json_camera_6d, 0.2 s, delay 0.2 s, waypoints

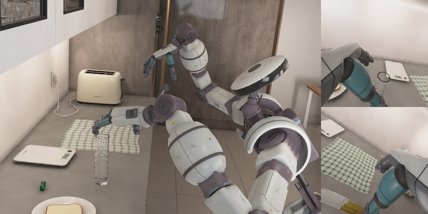R -1 -159 2065, -8 96 28, -100 -8 2, 119, tips 21 -13 152, 30 130 154, 6 130 155. L -151 78 1426, -32 48 82, 95 12 30, 119, tips 21 14 152, 30 -130 154, 6 -130 154. Camera 726, 7 -96 -28
{"right": {"position": [-0.001, -0.159, 2.065], "rotation": [-0.038, 0.278, -0.960, -0.996, -0.084, 0.015], "gripper": 0.119, "thumb": [0.021, -0.013, 0.152], "index": [0.030, 0.130, 0.154], "middle": [0.006, 0.130, 0.155]}, "left": {"position": [-0.151, 0.078, 1.426], "rotation": [-0.046, -0.871, 0.488, 0.946, 0.119, 0.302], "gripper": 0.119, "thumb": [0.021, 0.014, 0.152], "index": [0.030, -0.130, 0.154], "middle": [0.006, -0.130, 0.154]}}

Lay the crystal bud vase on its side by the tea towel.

{"right": {"position": [-0.001, -0.159, 2.065], "rotation": [-0.039, 0.279, -0.959, -0.996, -0.083, 0.016], "gripper": 0.119, "thumb": [0.021, -0.013, 0.152], "index": [0.030, 0.130, 0.154], "middle": [0.006, 0.130, 0.155]}, "left": {"position": [-0.155, 0.101, 1.423], "rotation": [-0.029, -0.962, 0.271, 0.918, 0.082, 0.389], "gripper": 0.119, "thumb": [0.021, 0.014, 0.152], "index": [0.030, -0.130, 0.154], "middle": [0.006, -0.130, 0.154]}}
